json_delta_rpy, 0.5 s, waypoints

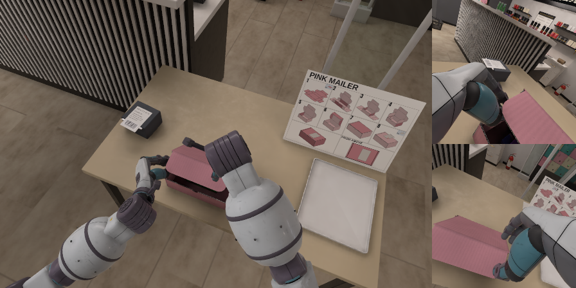R 699 -87 238, -12 13 -98, 99 -9 -13, 61, tips 21 18 153, 30 99 155, 6 99 154. L 700 109 121, 79 -31 -52, -37 -93 0, 0, tips 22 -44 154, 30 -66 156, 6 -62 153. Base. Camera 290 -219 993, 52 20 -83, 40 -92 3

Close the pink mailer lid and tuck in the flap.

{"right": {"position": {"x": 15.9, "y": 65.9, "z": -19.7}, "rotation": {"roll": -6.5, "pitch": 2.5, "yaw": 9.5}, "grip": 0.52, "thumb": {"thumb_x": 0.1, "thumb_y": -0.7, "thumb_z": 0.0}, "index": {"index_x": 0.0, "index_y": 0.5, "index_z": 0.0}, "middle": {"middle_x": 0.0, "middle_y": 0.3, "middle_z": 0.0}}, "left": {"position": {"x": 0.3, "y": 0.4, "z": -0.9}, "rotation": {"roll": 0.0, "pitch": 0.1, "yaw": -0.3}, "thumb": {"thumb_x": 1.1, "thumb_y": -11.2, "thumb_z": -3.1}, "index": {"index_x": -0.6, "index_y": 9.3, "index_z": -3.2}, "middle": {"middle_x": 0.0, "middle_y": 0.9, "middle_z": -0.4}}}
